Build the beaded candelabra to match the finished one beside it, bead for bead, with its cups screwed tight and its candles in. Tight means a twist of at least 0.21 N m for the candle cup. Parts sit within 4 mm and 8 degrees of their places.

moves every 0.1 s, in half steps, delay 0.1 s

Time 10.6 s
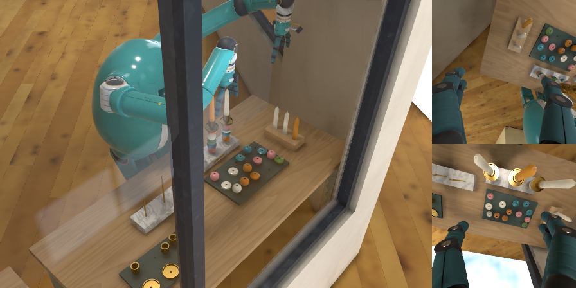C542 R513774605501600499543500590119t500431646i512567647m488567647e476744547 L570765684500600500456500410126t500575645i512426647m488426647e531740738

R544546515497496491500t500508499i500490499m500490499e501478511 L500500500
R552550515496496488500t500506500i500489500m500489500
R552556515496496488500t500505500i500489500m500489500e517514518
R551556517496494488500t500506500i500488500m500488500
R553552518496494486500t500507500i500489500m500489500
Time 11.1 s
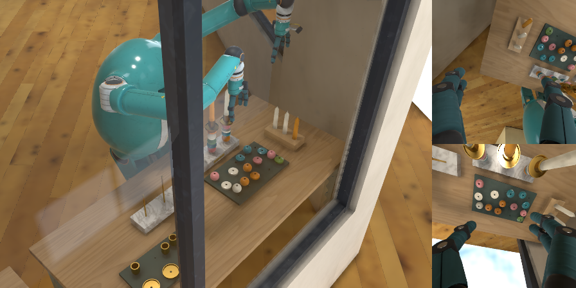C542 R526787609511599495540500592091t500443646i512551647m488551647e477741550 L570765684500600500456500410126t500575645i512426647m488426647e531740738

R553552518496496486500t500508500i500489500m500489500
R556554517496496486500t500508500i500488500m500488500
R556554517496496488500t500509500i500489500m500489500
R555556519496494488500t500509500i500495500m500495500
R552556520496494486500t500509500i500496500m500496500
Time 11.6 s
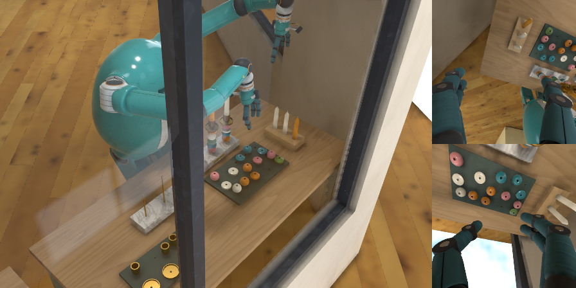C542 R541802614522597492536500593063t500455646i512535647m488535647e483749558 L570765684500600500456500410126t500575645i512426647m488426647e531740738

R553556518496496486500t500511500
R554556516496496488500t500502499i500496499m500496499
R553556518496496488500t500509498i500491498m500491498
R549556518496496486500t500502500i500499500m500499500
R544550515496496488500t500509499i500496500m500496500
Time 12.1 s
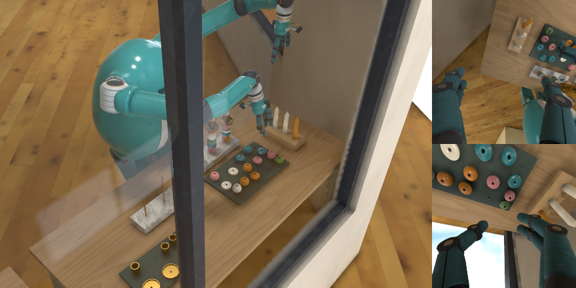C542 R556818619534594489532500595046t500466645i512528646m488528646e488758567 L570765684500600500456500410126t500575645i512426647m488426647e531740738

R537540510497496491500t500500501i500504501m500504501
R527528509498496493500
R516518508499498496500
R508508503i500502500m500502500
R502502501501500498500
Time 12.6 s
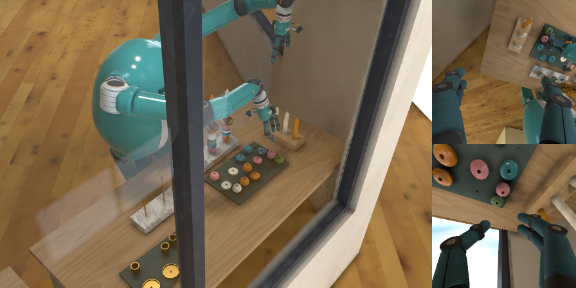C542 R564826621540591488529500596047t500467646i512531647m488531647e490764574 L570765684500600500456500410126t500575645i512426647m488426647e531740738

hold
hold
R500506500
R500512500
R498524499
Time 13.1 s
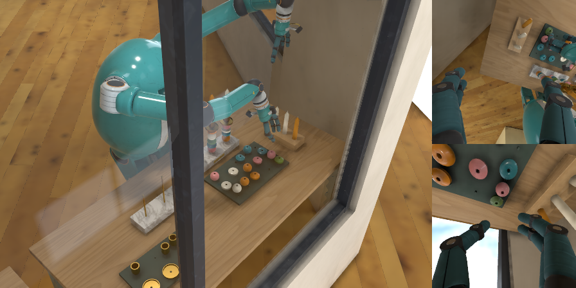C542 R564827621540591488529500596048t500467646i512532647m488532647e490765574 L570765684500600500456500410126t500575645i512426647m488426647e531740738

R498534499
R499544502
R501550503
R500552500
R498554499
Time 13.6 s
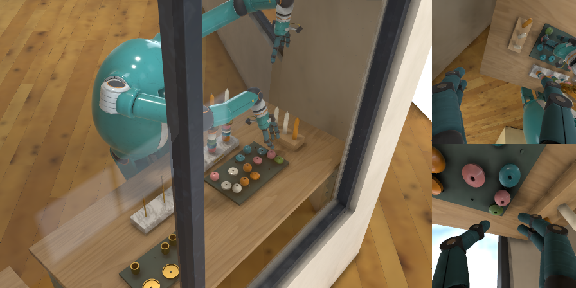C542 R564838621540591488529500596048t500467646i512532647m488532647e490770575 L570765684500600500456500410126t500575645i512426647m488426647e531740738

R498554499498500499500
R497554501
R497548501
R500538500
R500526500
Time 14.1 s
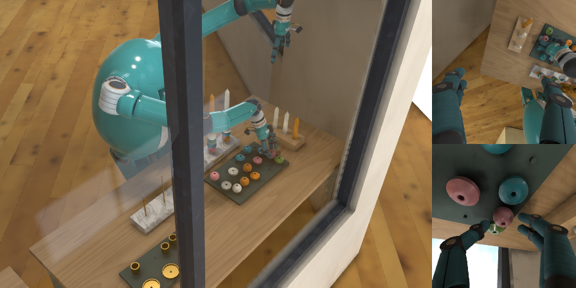C542 R564852621540591487529500596048t500467646i512532647m488532647e489779578 L570765684500600500456500410126t500575645i512426647m488426647e531740738

R500514500
R499506502
hold
R500502500
Ri500501500
hold
R499500497
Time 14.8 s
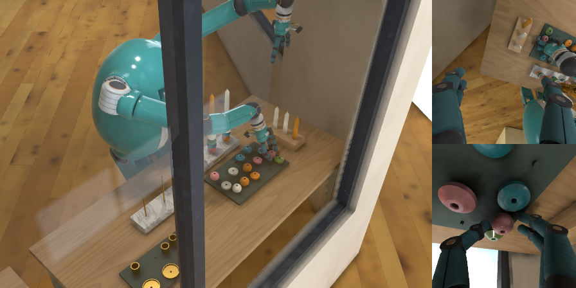C542 R564855622541591488529500596047t500467646i512531646m488532647e488781579 L570765684500600500456500410126t500575645i512426647m488426647e531740738

R499498496
R499498496i500501501
hold
hold
Ri500499500
Rt500505500i500495500m500496500
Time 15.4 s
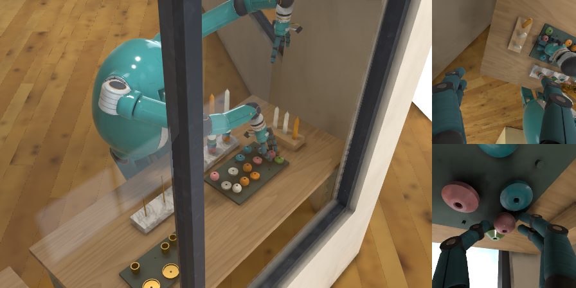C542 R563855621540591487529500596048t500467646i512533647m488532647e488781578 L570765684500600500456500410126t500575645i512426647m488426647e531740738

Ri500494500m500495500
Rt500505500i500494500
Rt500505500i500494500m500495500
Rt500505500i500494500m500495500
Rt500505500i500494500m500495500
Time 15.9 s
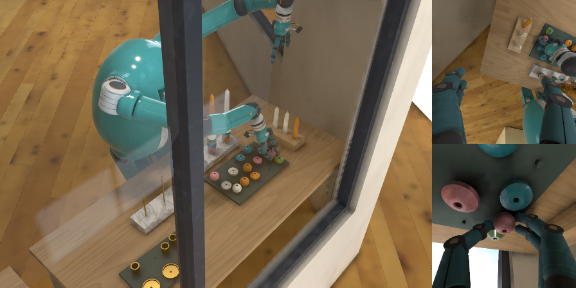C542 R564855621540591487529500596035t500473646i512526647m488526647e488781578 L570765684500600500456500410126t500575645i512426647m488426647e531740738

Rt500501500i500499500m500495500
Ri500499499m500495500
Rt500502499i500497499m500499500
Rt500506498i500494498m500498499
Rt500509498i500493499m500497499
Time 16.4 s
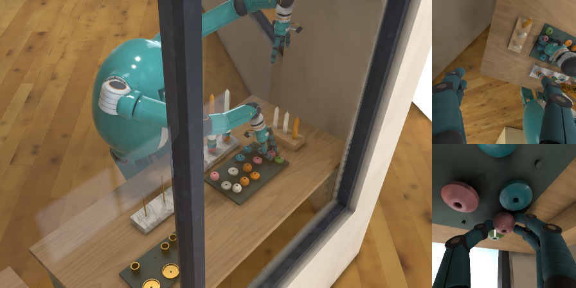C542 R564854621540591487529500596032t500474646i512524647m488522647e488781578 L570765684500600500456500410126t500575645i512426647m488426647e531740738

hold
Rm500496499
Ri500493498
R500496500
R500488500m500495499
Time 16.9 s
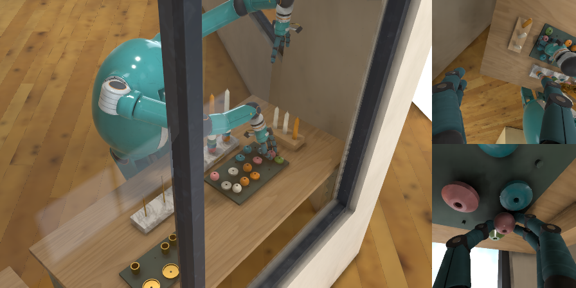C542 R563854621540591487529500596030t500476646i512524647m488522647e488781578 L570765684500600500456500410126t500575645i512426647m488426647e531740738

R501478498t500508498
R501470498i500492498e504476489
R501460498t500509497m500495498
R499452497500498500500i500491498m500494498
R493452496500494500500t500510497
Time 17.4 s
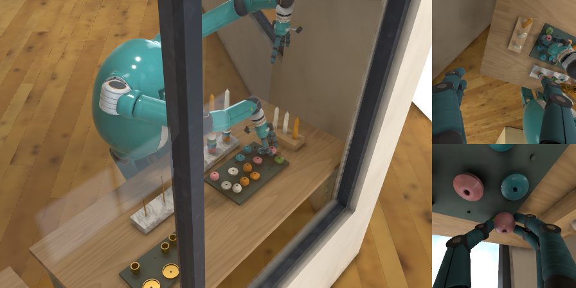C542 R564847621541591488529500596030t500476646i512523647m488522646e489777576 L570765684500600500456500410126t500575645i512426647m488426647e531740738

R484460486500492500500
R471466473502486501500
R462470464502480501500
R451472456500474500500
R444472452500472500500e461472415
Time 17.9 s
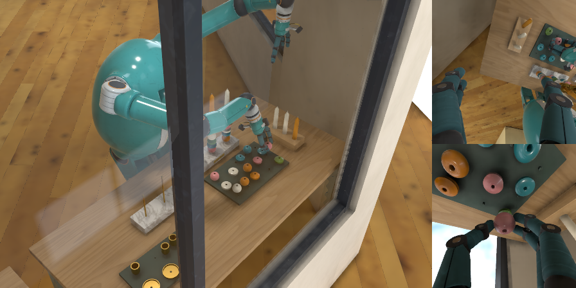C542 R556836614542590494515500599029t500476646i512523647m488521646e486770563 L570765684500600500456500410126t500575645i512426647m488426647e531740738

R443474449500470500500
R444474447499470502500
R445476450499470502500
R447474450500470500500
R447476450499470502500
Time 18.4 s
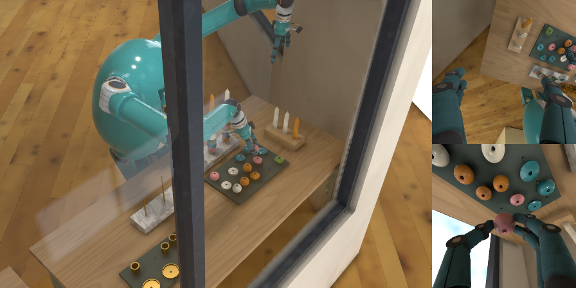C542 R541829601543590506487500599029t500476646i512523647m488521646e473764541 L570765684500600500456500410126t500575645i512426647m488426647e531740738

R447476450499472502500
R447476450500472500500
R445476450502470501500
R445474450501470503500e426470456
R448472449499472502500
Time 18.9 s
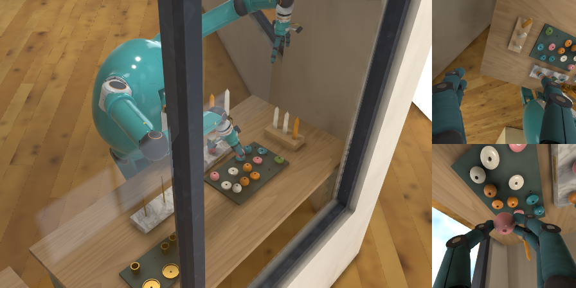C542 R526822587539590518460500592029t500476646i512523647m488521646e454758525 L570765684500600500456500410126t500575645i512426647m488426647e531740738

R449472451500472500500
R447476450500470500500
R444478452500470500500
R442480453499472502500
R440482459499474502500
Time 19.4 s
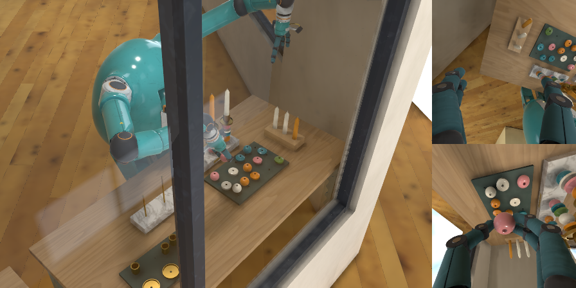C542 R510815574533590527437500577029t500476646i512523647m488521646e433751516 L570765684500600500456500410126t500575645i512426647m488426647e531740738

R437482466500474500500
R432488469500476500500
R431490468500478500500
R428490469499478502500
R429490472499476502500
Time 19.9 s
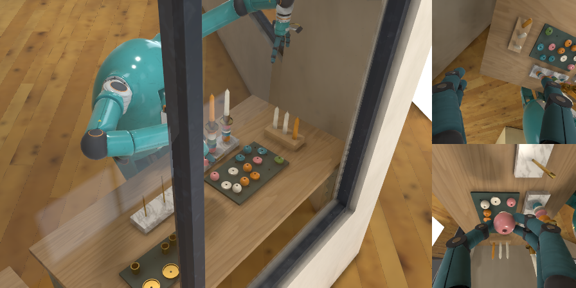C542 R492811565526590534421500561029t500476646i512523647m488521646e412747514 L570765684500600500456500410126t500575645i512426647m488426647e531740738

R429492474500476500500
R431492474500478500500
R431490474500478500500
R431488473499478502500
R431490473499476502500
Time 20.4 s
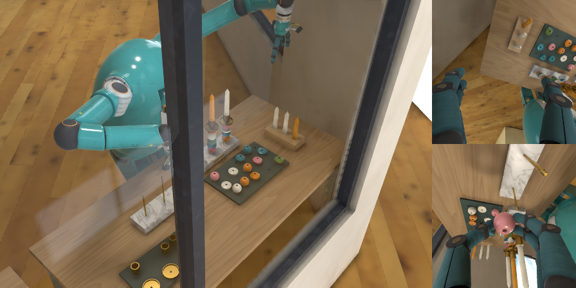C542 R472809557519590538410501543029t500476646i512523647m488521646e392741517 L570765684500600500456500410126t500575645i512426647m488426647e531740738

R431492473500476500500
R439496475500480500500
R449502481502484501500
R465508486499488502500
R480512491499494502500
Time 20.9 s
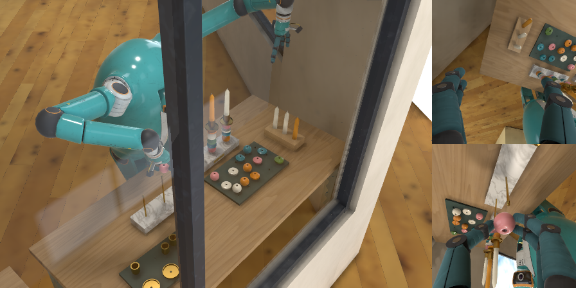C542 R455808551511590541403501525029t500476646i512523647m488521646e377734525 L570765684500600500456500410126t500575645i512426647m488426647e531740738

R491512495
R499510497
hold
hold
hold
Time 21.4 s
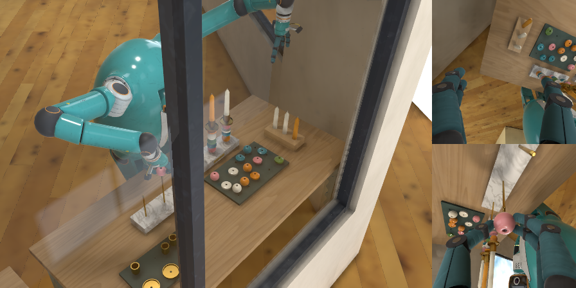C542 R454810550510591541403500524029t500476646i512523647m488521646e376734525 L570765684500600500456500410126t500575645i512426647m488426647e531740738

R500502500
R501506498
R501510498
R500512500
R500512500
R500512500
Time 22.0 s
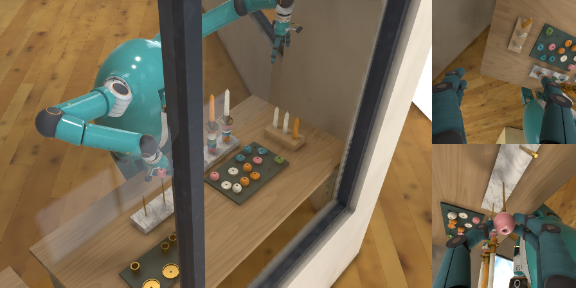C542 R454812550510590541403500524029t500476646i512523647m488521646e377735525 L570765684500600500456500410126t500575645i512426647m488426647e531740738

R501512498
R500510500
R500512500
R501512498
R499512497
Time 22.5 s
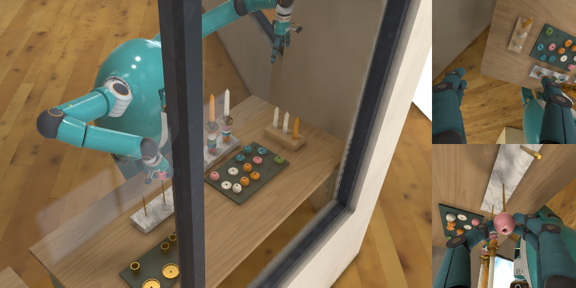C542 R454816550510590541403500524029t500476646i512523647m488521646e378735524 L570765684500600500456500410126t500575645i512426647m488426647e531740738

R499512497
R501498498
R501492498
hold
hold
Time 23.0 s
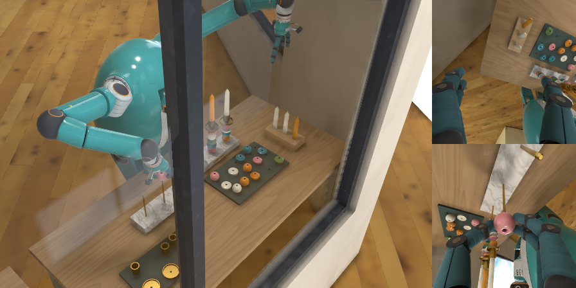C542 R454816550510590541403500524029t500476646i512523647m488521646e378736524 L570765684500600500456500410126t500575645i512426647m488426647e531740738

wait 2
R499500497
R499504497
R499510497
R499512497
R499514497
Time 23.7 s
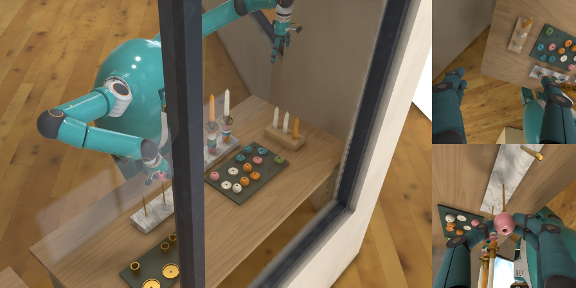C542 R454817550510590541403500524029t500476646i512523647m488521646e378736524 L570765685500600500456500410126t500575645i512426647m488426647e531740738

R499514497
R499512497
R499512497
R499514497
R499514497
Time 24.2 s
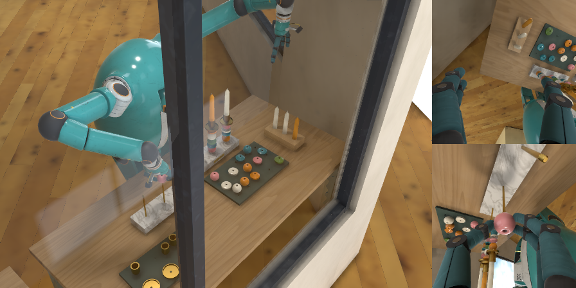C542 R454820550510590541403500524029t500476646i512523647m488522646e379736523 L570765684500600500456500410126t500575645i512426647m488426647e531740738

R499512497
R499512497
R499512497
R499512496
R499514497
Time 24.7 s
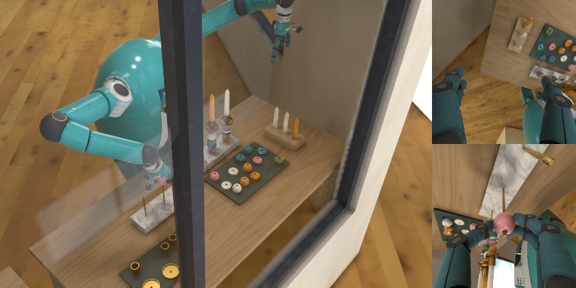C542 R454823550510590541403500524029t500476646i512523647m488522646e380737522 L570765684500600500456500410126t500575645i512426647m488426647e531740738

R499514497
R499512497
R499512497
R499514497
R501514498
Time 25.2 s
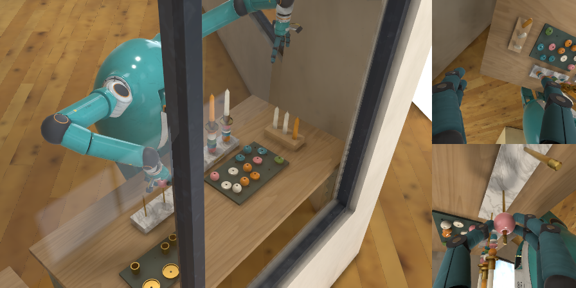C542 R454826550510591541403500524029t500476646i512523647m488522646e382739521 L570765684500600500456500410126t500575645i512426647m488426647e531740738

R501512498
R499512497
R499512497
R499512497
R501512498
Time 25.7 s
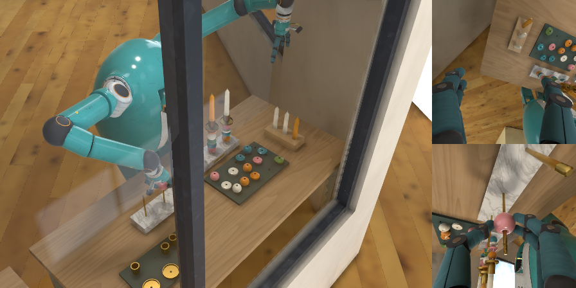C542 R454830550510591541403500524029t500476646i512523647m488522646e383740520 L570765684500600500456500410126t500575645i512426647m488426647e531740738

R501512498
R499512497
R499512497
R501512498
hold
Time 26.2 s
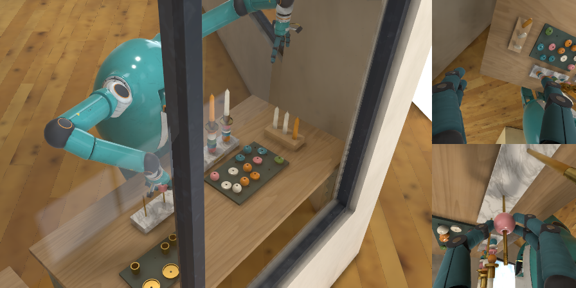C542 R454833550510591541403500524029t500476646i512523647m488522646e384741520 L570765684500600500456500410126t500575645i512426647m488426647e531740738

hold
R499500497
hold
R499502497
R501506498
R501510498
